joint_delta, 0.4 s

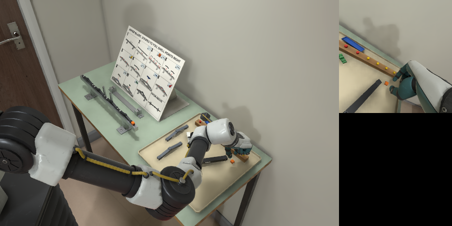R joints -6 56 71 28 -48 54, 355 -694 70, 0 0 -100, 58 -82 0, 5, tips 15 32 124, 16 61 126, 6 43 74, -10 40 66, -21 39 59. Torso joints 451. Base. Camera -334 -476 916, 73 2 -68, 3 -100 0

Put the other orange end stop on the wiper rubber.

R542482464497498461501t500500500i500500500m500500500r500500500l500500500 B500500500
